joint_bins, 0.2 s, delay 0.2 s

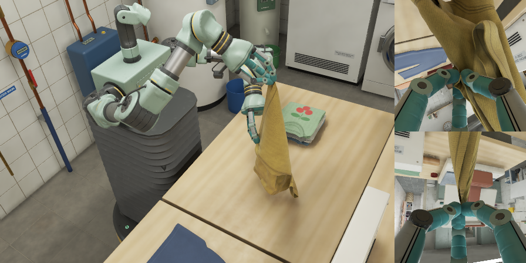R joints 117 20 -62 77 110 -111 13, 622 -65 1284, 73 27 -63, 0 92 39, 0, tips 0 -6 147, 6 5 146, -7 1 147. L joints 83 30 -66 109 -132 70 97, 575 -33 1013, 49 -67 -56, 81 59 0, 3, tips 0 8 148, 8 -5 148, -8 -6 149. Torso joints 254. Base. Camera 1013 -897 1900, -47 59 -65, 83 56 -9

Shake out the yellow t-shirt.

128 128 128 128 128 128 128 62 128 128 128 128 128 128 128 128 128 133 132 128 138 121 139 140 0 128 128 128 128 128 128 128 128 128 128 128 128 128
